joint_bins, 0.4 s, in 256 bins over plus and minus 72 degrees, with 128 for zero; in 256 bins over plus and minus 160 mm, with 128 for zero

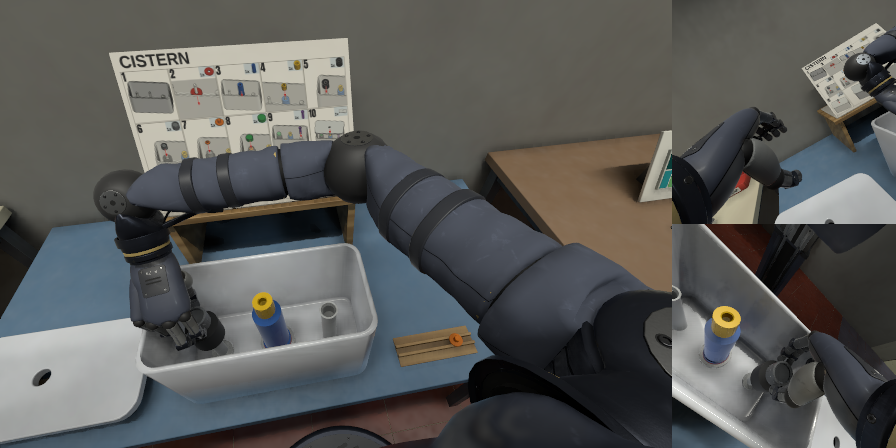R joints 81 -1 -92 72 114 -91 -100, 413 87 183, 7 -1 -100, -99 13 -7, 36, tips 15 21 124, 24 72 126, 6 72 126, -10 40 66, -21 39 59. L joints -51 62 64 125 -70 40 160, 429 382 364, 47 -36 -81, -77 28 -57, 65, tips 15 -6 124, 21 -86 126, 4 -87 126, -13 -87 122, -27 -87 110. Torso joints 701. Base. Head -26 49. Camera 120 -33 669, 59 -28 -76, -44 -90 0

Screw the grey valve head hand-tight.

127 131 129 131 128 132 136 44 129 137 125 127 125 127 128 125 126 128 128 126 128 128 126 128 128 128 128 128 128 128 173 128 128 128 128 128 128 128 128 128 128 128 128 128 128 128 128 128 128 128 128 128
